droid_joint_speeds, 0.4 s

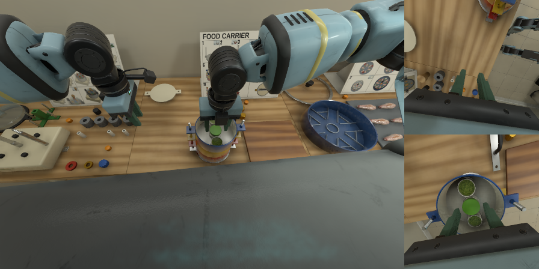R joints 125 26 -108 117 96 -74 90, 391 -80 170, 0 0 -100, -4 -100 0, 52. L joints 116 43 -92 116 94 -89 -18, 432 173 202, 0 -1 -100, -100 0 0, 27. Torso joints 454. Base. Head -6 60. Camera 151 -7 552, 49 -5 -87, -10 -99 0

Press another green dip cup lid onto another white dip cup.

[0.26, 0.08, 0.16, -0.01, 0.33, -0.18, -0.12, 0.52, 0.00, 0.00, 0.00, 0.00, 0.00, 0.00, 0.00, 0.75, 0.000, 0.000, 0.000, 0.000, 0.00, 0.00]
